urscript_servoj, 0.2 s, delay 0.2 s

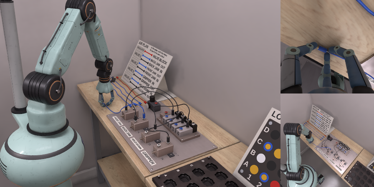R joints -30 38 116 8 20 117, 379 245 8, 0 10 -100, -8 -99 -10, 28, tips 0 -39 146, 11 7 145, -12 6 147. Torso joints 318. Camera -279 -1015 755, 53 73 -44, 81 -59 -2
servoj([-0.5169, 0.6624, 2.0194, 0.1348, 0.3473, 2.0448])
rq_move(206)
set_thumb([0.000, -0.039, 0.146])
set_index([0.011, 0.007, 0.145])
set_middle([-0.012, 0.006, 0.147])
set_torso([0.318])

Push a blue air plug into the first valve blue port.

servoj([-0.5170, 0.6646, 2.0194, 0.1356, 0.3447, 2.0440])
rq_move(194)
set_thumb([0.000, -0.037, 0.146])
set_index([0.015, 0.010, 0.147])
set_middle([-0.017, 0.008, 0.150])
